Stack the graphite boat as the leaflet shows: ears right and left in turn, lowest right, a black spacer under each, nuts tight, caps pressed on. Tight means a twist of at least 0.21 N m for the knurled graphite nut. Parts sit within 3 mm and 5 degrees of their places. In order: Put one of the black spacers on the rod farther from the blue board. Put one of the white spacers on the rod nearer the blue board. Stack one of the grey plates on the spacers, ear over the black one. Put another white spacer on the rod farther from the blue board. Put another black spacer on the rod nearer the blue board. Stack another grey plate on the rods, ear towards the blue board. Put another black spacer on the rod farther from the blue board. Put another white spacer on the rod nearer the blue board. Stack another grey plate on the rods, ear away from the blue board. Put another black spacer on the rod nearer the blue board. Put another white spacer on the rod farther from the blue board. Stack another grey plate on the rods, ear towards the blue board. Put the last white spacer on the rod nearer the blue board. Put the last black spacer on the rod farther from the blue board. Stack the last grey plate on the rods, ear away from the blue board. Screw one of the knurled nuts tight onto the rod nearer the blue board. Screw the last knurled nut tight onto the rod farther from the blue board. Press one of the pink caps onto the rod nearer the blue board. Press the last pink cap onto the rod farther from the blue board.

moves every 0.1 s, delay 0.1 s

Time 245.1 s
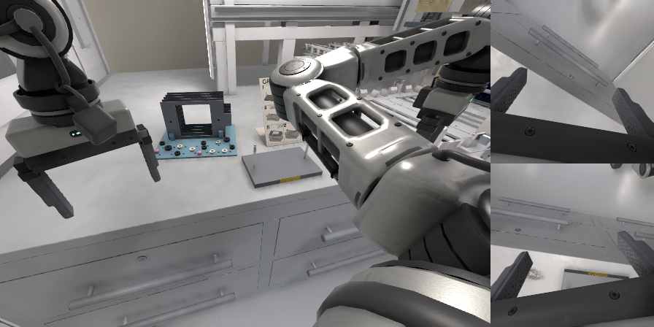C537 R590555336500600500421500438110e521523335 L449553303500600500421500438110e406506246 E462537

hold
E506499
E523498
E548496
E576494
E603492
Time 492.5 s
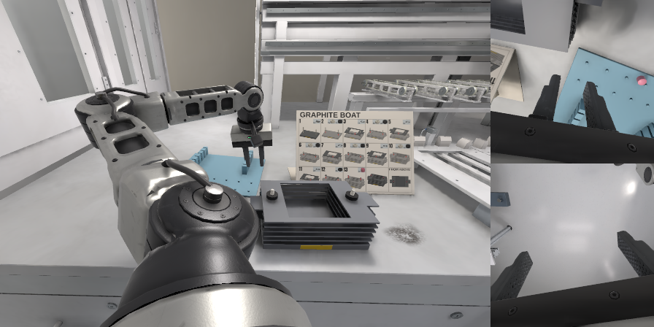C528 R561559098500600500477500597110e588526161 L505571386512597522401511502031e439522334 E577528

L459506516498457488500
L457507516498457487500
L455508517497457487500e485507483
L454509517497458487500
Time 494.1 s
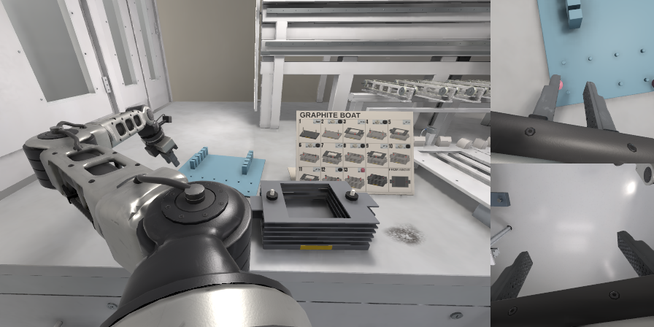C528 R561559098500600500477500597110e589526161 L430586414518590539587504451031e427534321 E577528

L494521502
L499513501500499500500
hold
hold
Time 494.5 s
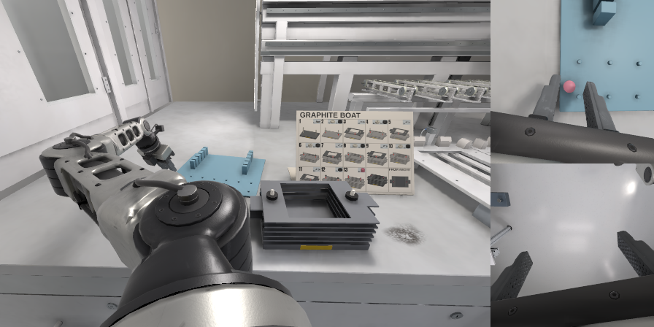C528 R561559098500600500477500597110e589526161 L426594416518590540593499462031e428539323 E577528

hold
L500507500
L500515500
L500518500
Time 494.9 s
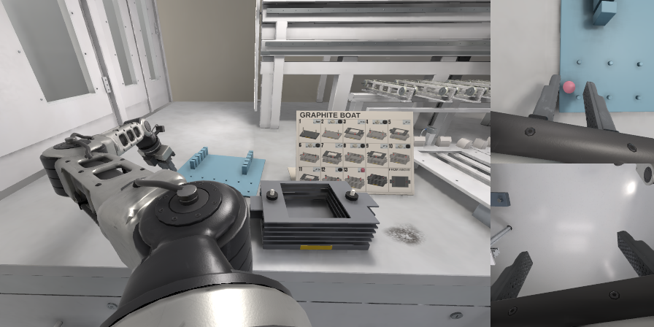C528 R561559098500600500477500597110e588526161 L426596416517590540593499462031e429540323 E577528

L500516500500501501500
L500510500
hold
hold
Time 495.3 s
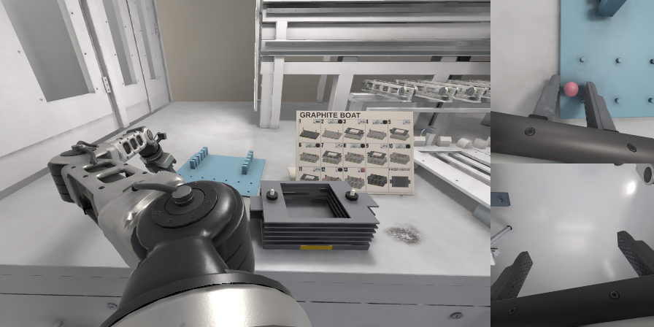C528 R561559098500600500477500597110e588526161 L426601416517590540592500462031e429542323 E577528

L500500499500500500469
hold
L499500500
hold
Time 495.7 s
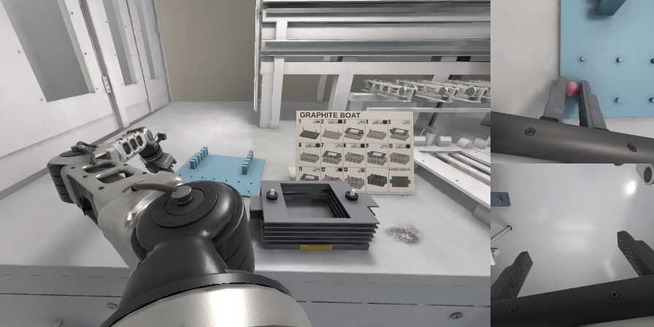C528 R561559098500600500477500597110e588526161 L426601416517590540592500462017e429542323 E577528

hold
hold
L501488500
L502476499500501500500
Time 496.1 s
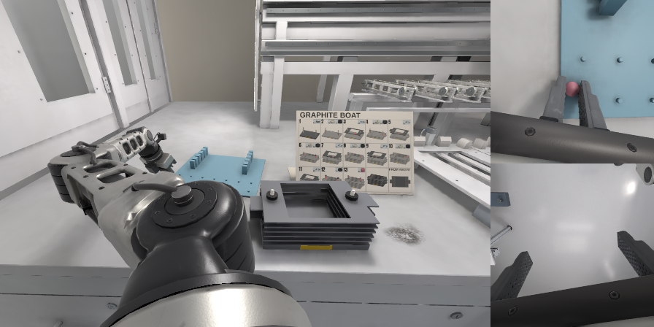C528 R561559098500600500477500597110e589526161 L426601416517590540592500462017e429542323 E577528

L511468494500507500500
L523467488499515500500
L533472483498522501500
L540479480498526502500
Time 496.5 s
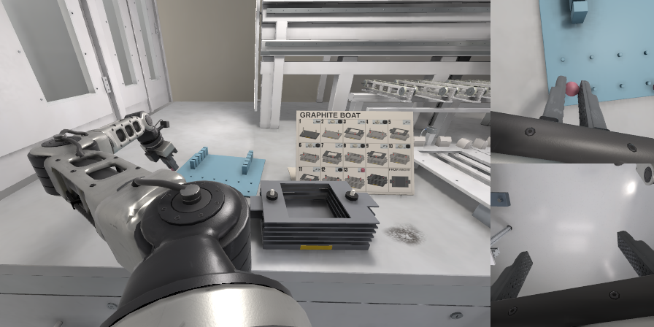C528 R561559098500600500477500597110e589526161 L433587412522591536586500448017e427536321 E577528

L543483478498528501500
L543483477498528501500
L542482477498528501500
L542482477497528501500
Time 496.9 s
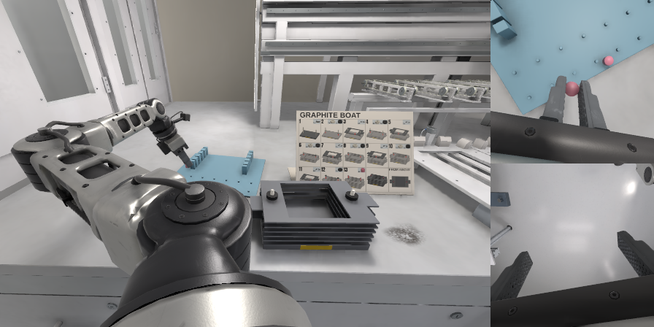C528 R561559098500600500477500597110e589526161 L451580403531592523558501418017e425533319 E577528

L544484475498528501500
L546485473498527501500
L546488470499524500500
L546491468499521498500
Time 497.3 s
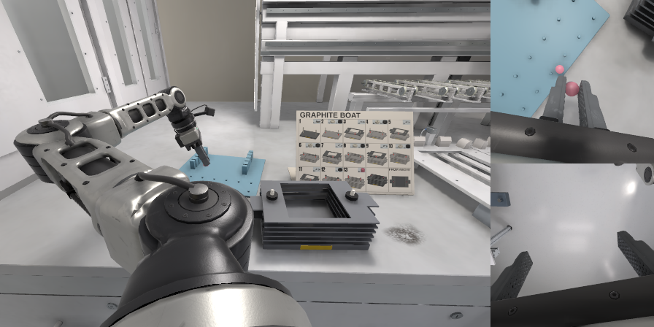C528 R561559098500600500477500597110e588526161 L473572390536593505517499401017e427529321 E577528

L546494467499518498500
L546495466499515497500
L545497465500514497500
L545498465500513497500e502506504
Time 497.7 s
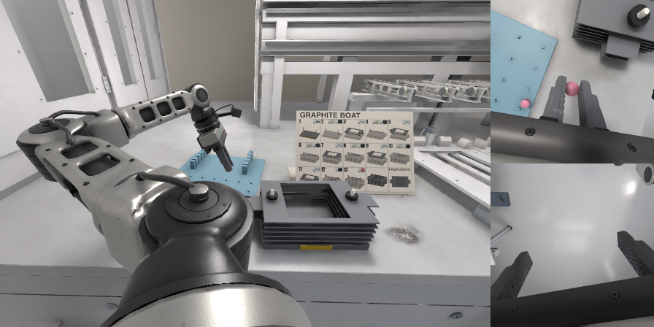C528 R561559098500600500477500597110e588526161 L492570375539592496492499400017e427529321 E577528

L545498465500513497500e506505509
L543498466500513497500e508504511
L535498472500510497500e507503510
L525499480499507498500
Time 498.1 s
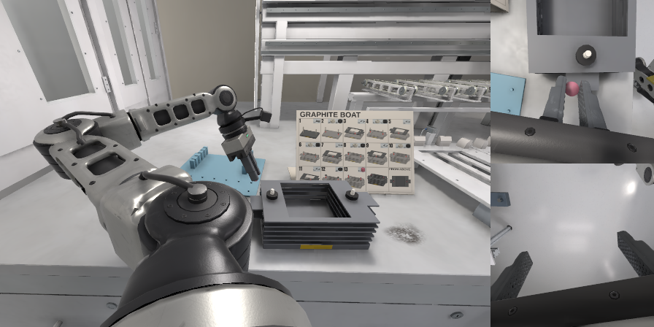C528 R561559098500600500477500597110e588526161 L509569362541591489476500403017e429530324 E577528

L512499490
L504500497
hold
hold
L504502499
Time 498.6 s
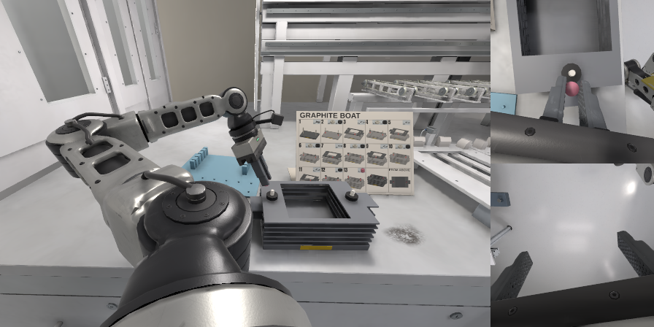C528 R561559098500600500477500597110e589527161 L514569359541590487471499404017e431531327 E577528

L509503497501501500500
L512504496
L511504496
L507504498
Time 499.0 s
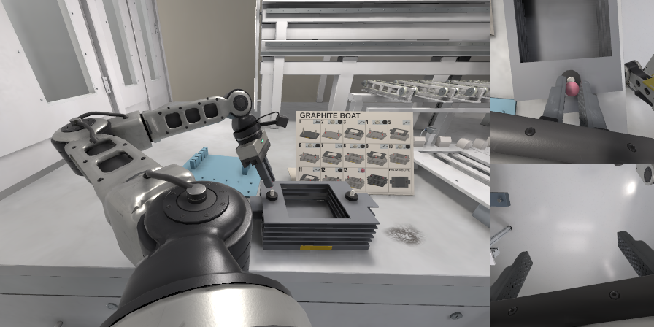C528 R561559098500600500477500597110e588526161 L517571357541590487471500404017e433531329 E577528

L502505500
L500506500
L500507500
L500507500
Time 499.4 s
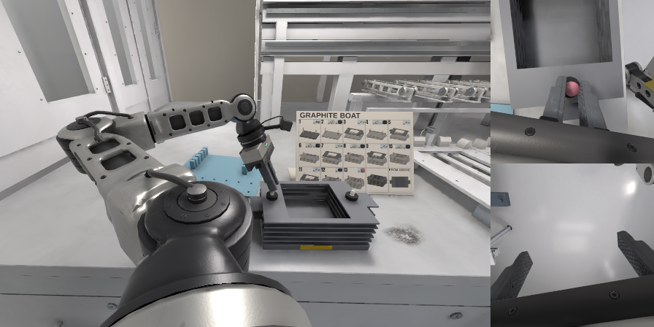C528 R561559098500600500477500597110e589526161 L519573357541590487471500404017e433531329 E577528

L500507500
L500507500
L500506500
L500506500
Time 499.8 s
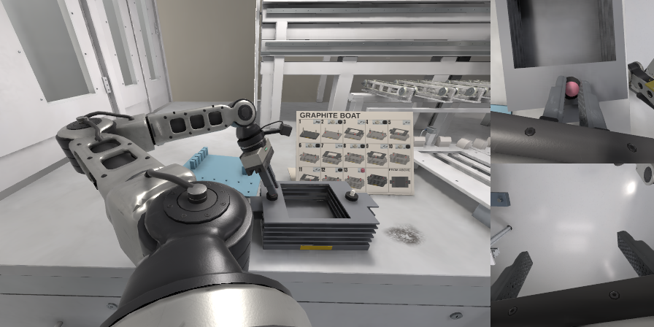C528 R561560098500600500477500597110e589527161 L519575357542590487471500404017e433531329 E577528

hold
hold
L500503500
L500501500500500500515
L500501500500500500514
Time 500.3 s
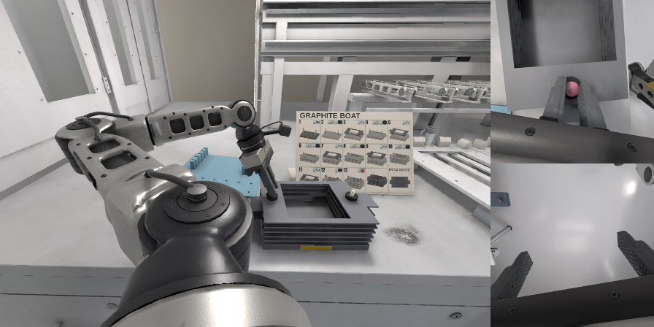C528 R561560098500600500477500597110e589527161 L518575357542590487471500404025e433531329 E577528

hold
hold
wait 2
L499492500500501500500
L498485501501503501500e503502503
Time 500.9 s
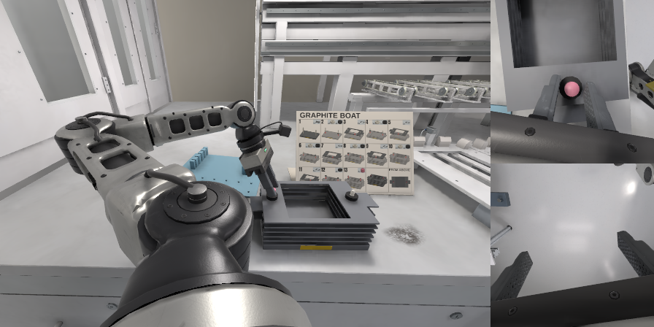C528 R561559098500600500477500597110e589526161 L518575357542590487471500404031e433531329 E577528

L495487505504511502500
L490493509506521503500
L485498512509530504500
L482500514512536505500
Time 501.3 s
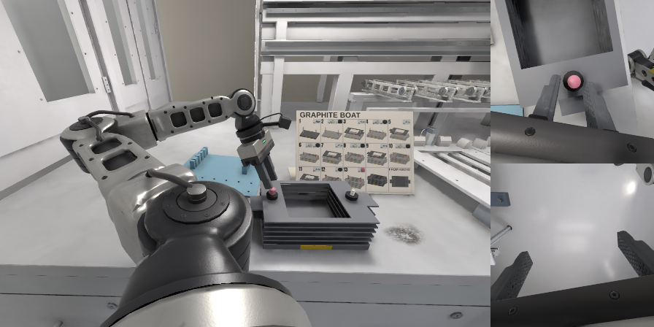C528 R561559098500600500477500597110e588526161 L516570359537592485455504411031e434531331 E577528

L480501516513540505500e508501508
L480501517513541505500e507503507
L480501518514541506500
L480500518514541506500
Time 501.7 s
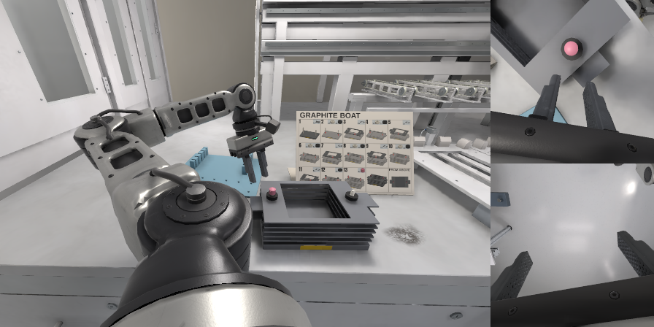C528 R561559098500600500477500597110e588526161 L508571366522597486414512451031e437532334 E577528

L481500518513541506500
L480500519513541506500
L480501520512542506500e498501498
L480502519510542507500
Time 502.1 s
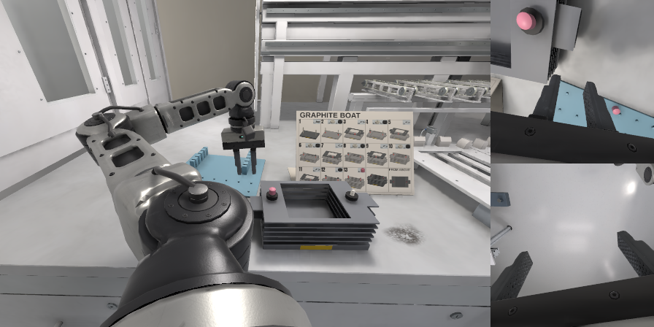C528 R561559098500600500477500597110e588526161 L499571374507600497401508512031e438530334 E577528

L480505518506542508500
L479508517503542510500
L478511517500542513500
L478512517498541515500
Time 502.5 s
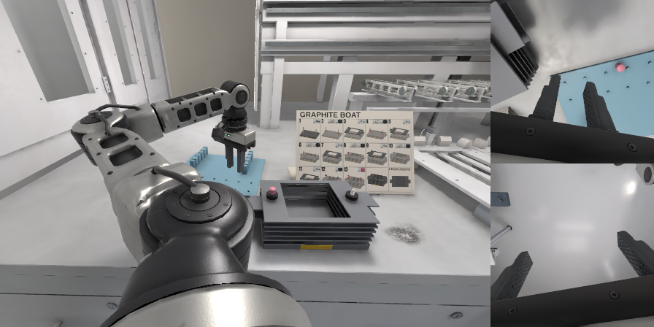C528 R561559098500600500477500597110e588526161 L490572382497600506427494568031e437529333 E577528

L479513517497541515500e506496505
L479513517497541515500e503499503
L478512517497541515500
L479512518497541515500
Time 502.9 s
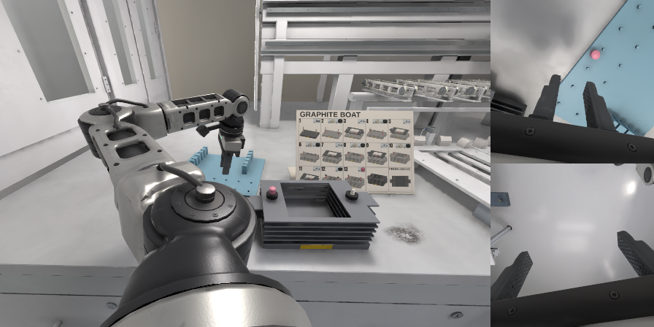C528 R561559098500600500477500597110e588526161 L481578389479597509482487598031e439527335 E577528

L479512518497541514500
L481512518497539513500
L484516514498531511500
L489521510499522508500
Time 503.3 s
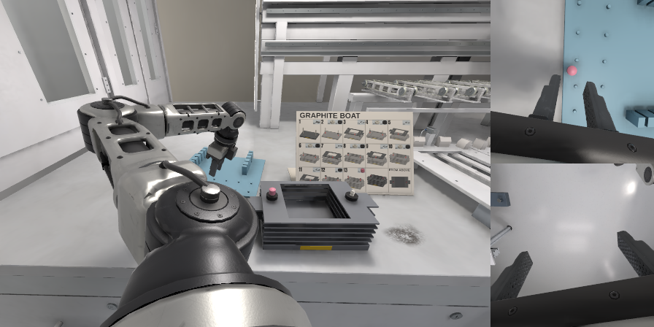C528 R561560098500600500477500597110e589527161 L471585398467592522548496587031e439524334 E577528

L495523506499513504500e501503501
L498521502500505502500e501507502
L500512500e501505502
Le501500501
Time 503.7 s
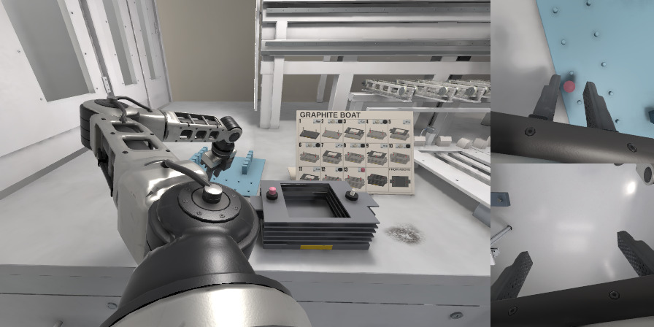C528 R561559098500600500477500597110e588526161 L469593400466590527562500579031e439525334 E577528

hold
L500500500
L500501500
L500508500
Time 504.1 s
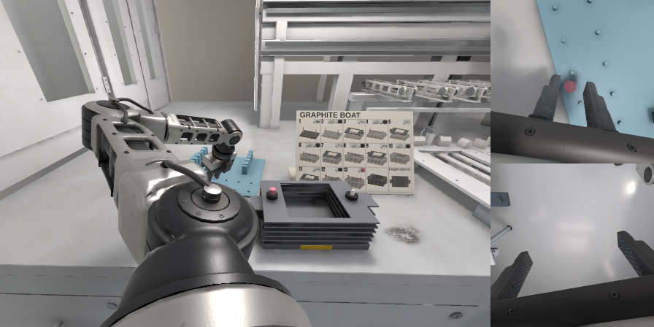C528 R561559098500600500477500597110e588526161 L469594400466590527562500579031e439525335 E577528

L500514500
L500517500
L500516500
L500510500
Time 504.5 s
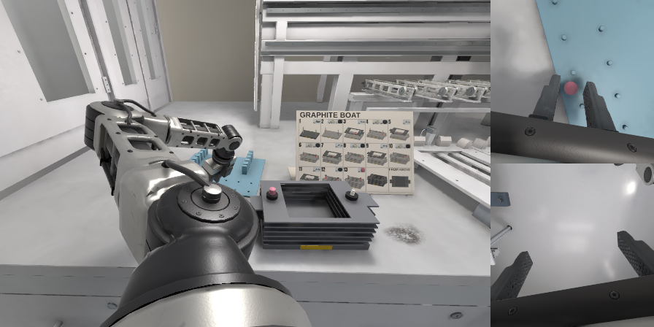C528 R561559098500600500477500597110e589526161 L469599400466590527562500579031e440525336 E577528

hold
hold
L500500500500500500469
hold
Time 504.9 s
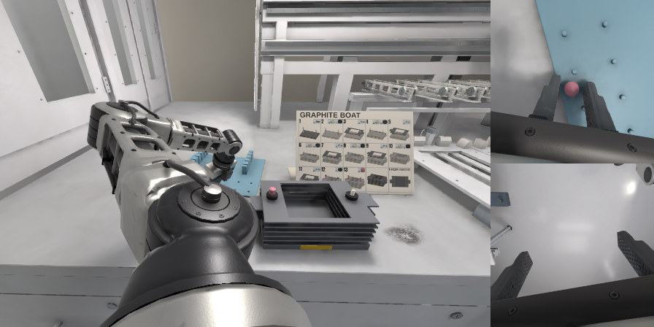C528 R561559098500600500477500597110e589526161 L469601400466590527562500579031e441526336 E577528

L500500500
hold
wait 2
L500488500
L502476499500502500500
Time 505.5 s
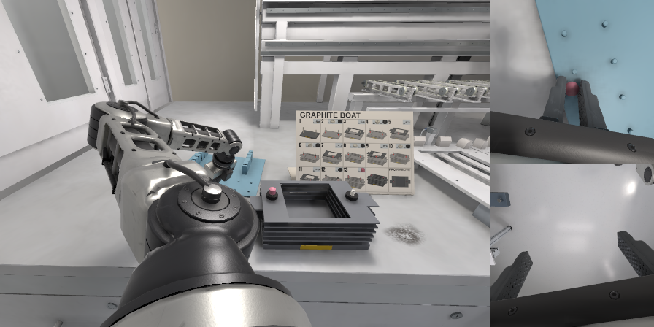C528 R561559098500600500477500597110e588526161 L469601400466590527562500579017e441526336 E577528

L513468494499507499500
L526465489498514499500e495497495
L538468484497520499500e498499498
L546475481497524499500e502500502
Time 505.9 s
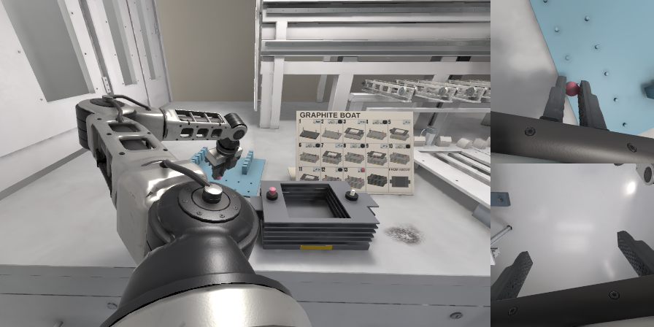C528 R561559098500600500477500597110e589526161 L479585396473591531576500565017e438524334 E577528

L549478479496525499500e505501505
L549478478496525498500
L549478478496526498500
L549479478497526498500
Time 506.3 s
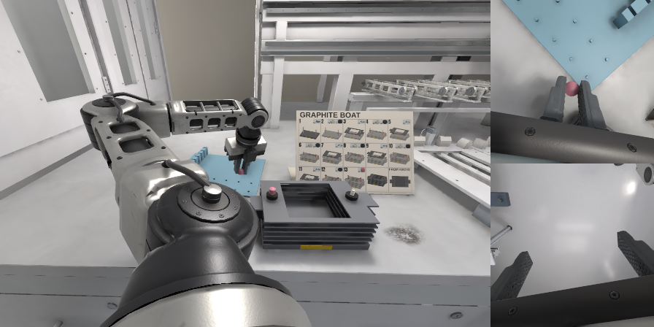C528 R561559098500600500477500597110e589526161 L500575386488593534595501532017e442524337 E577528

L550482478497525498500
L551485477498525498500
L551489476499525498500e524510517
L552492476501524499500
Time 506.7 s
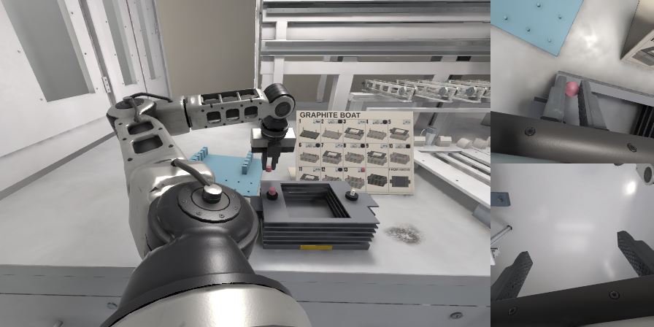C528 R561559098500600500477500597110e588526161 L522569376503594533600499495017e450526343 E577528

L553496476502523499500
L553500476503523498500
L552502475504523498500
L552502475504523498500
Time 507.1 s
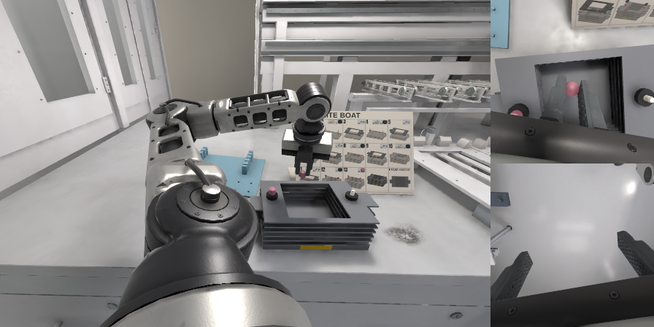C528 R561559098500600500477500597110e588526161 L542568367514593534594498465017e461529349 E577528

L552503475504522498500
L550503477503521498500
L539502482503517498500
L526501487502511499500
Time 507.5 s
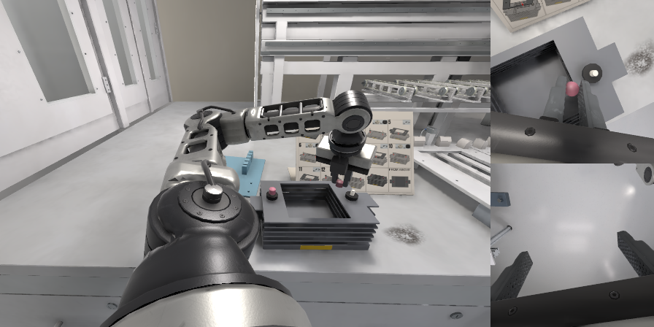C528 R561559098500600500477500597110e588526161 L564569357527591532577499437017e478534354 E577528

L512500493501505499500
L504500498
hold
hold
L503501504
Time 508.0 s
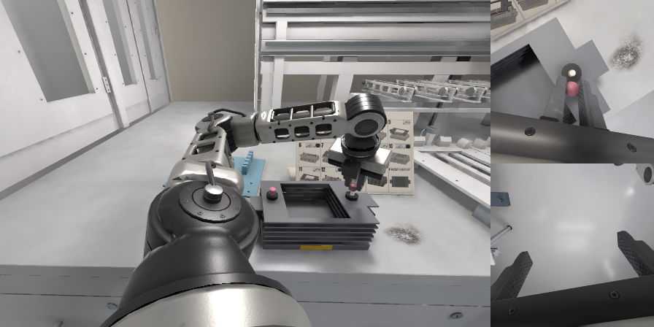C528 R561559098500600500477500597110e589526161 L569569354530590532573500431017e484535354 E577528

L506503508
L508504509500501501500
L508504508
L505504505
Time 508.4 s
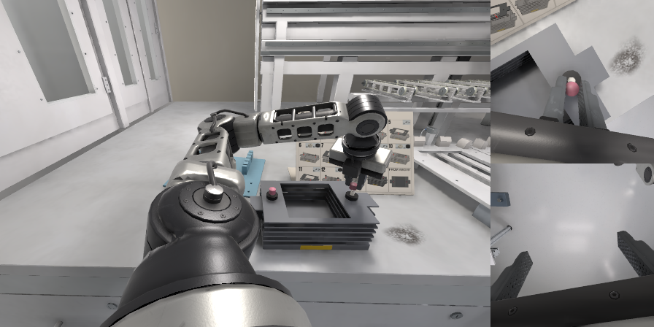C528 R561559098500600500477500597110e588526161 L571570357530590531572500431017e485536354 E577528

L501505502
L500506500
L500507500
L500507500
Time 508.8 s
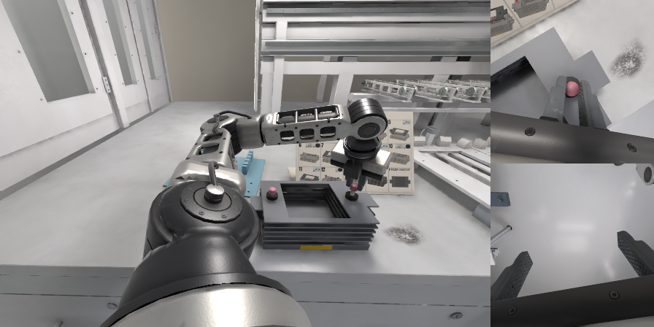C528 R561559098500600500477500597110e589526161 L572572358530590531572500431017e486536355 E577528

L500507500
L500507500
L500506500
hold
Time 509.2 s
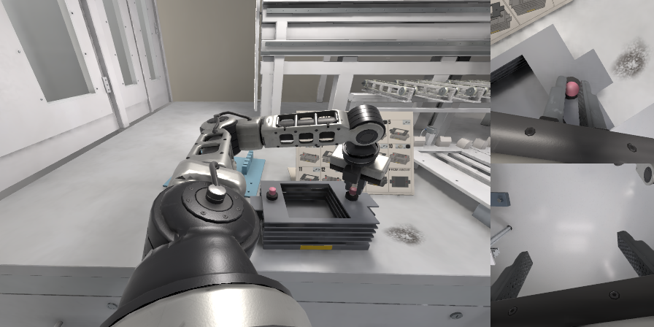C528 R561559098500600500477500597110e589526161 L572575358530590532572500431017e486537355 E577528

L500506500
hold
hold
L500503501
L500501501499500501515
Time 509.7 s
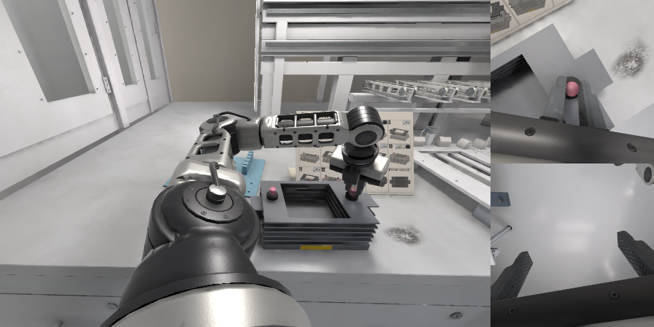C528 R561559098500600500477500597110e589526161 L572575358531590532572500431017e486537355 E577528

L500500501500500500514
L500500500500500500500
hold
hold
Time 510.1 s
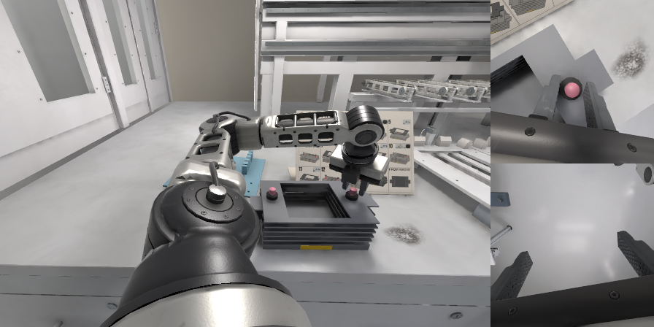C528 R561559098500600500477500597110e589526161 L572575358530590531572500431031e485537354 E577528

hold
L500490500
L499479500
L494466499501497499500
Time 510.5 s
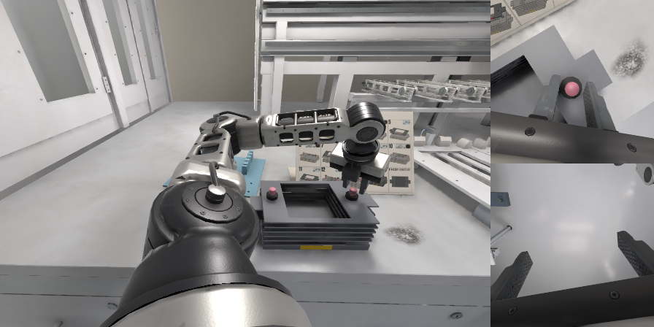C528 R561559098500600500477500597110e588526161 L572572358530590531572500431031e486537354 E577528

L486460499502494499540
L473464498502489499540
L462473497503485498540
L457478497504483497513
